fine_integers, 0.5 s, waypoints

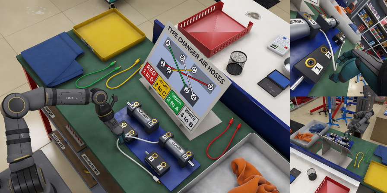R 455 22 48, 0 0 -100, 1 -100 0, 38, tips 12 14 105, 18 65 105, 3 65 105. Base. Camera 36 -594 1315, 41 45 -80, 77 -64 4
45545,2210,4839,31394,80,-3,3826,1244,1392,10467,1750,6467,10497,315,6489,10506,0,0,0

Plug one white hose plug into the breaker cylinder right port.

45605,2262,2267,31402,63,51,3813,1252,1335,10426,1755,6496,10497,313,6478,10508,2,10,0
